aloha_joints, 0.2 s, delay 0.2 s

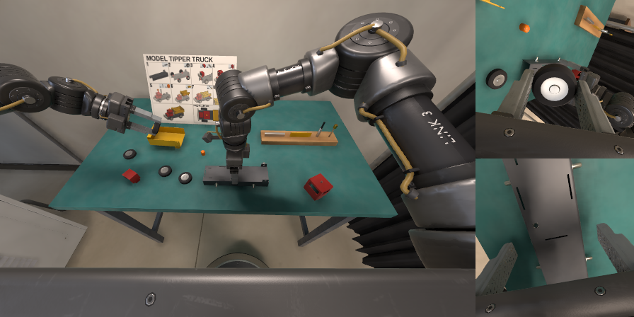R joints 105 -2 -107 101 -70 12 -76, 448 10 67, 0 0 -100, 100 -2 0, 96. L joints 116 63 -123 104 -27 41 -21, 531 274 190, 11 -81 -57, 8 -57 82, 49. Torso joints 706. Base. Head 0 52. Camera 125 1 535, 62 0 -79, 0 -100 0
[2.018, 1.098, -2.142, 1.807, -0.469, 0.707, -0.358, 0.45, 1.837, -0.035, -1.860, 1.765, -1.227, 0.204, -1.328, 0.87, 0.706, 0.000, 0.000, 0.000, 0.002, 0.906]

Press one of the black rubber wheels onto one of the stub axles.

[2.019, 1.099, -2.142, 1.807, -0.469, 0.707, -0.358, 0.36, 1.802, -0.043, -1.883, 1.750, -1.214, 0.170, -1.329, 0.87, 0.706, 0.000, 0.000, 0.000, 0.003, 0.906]
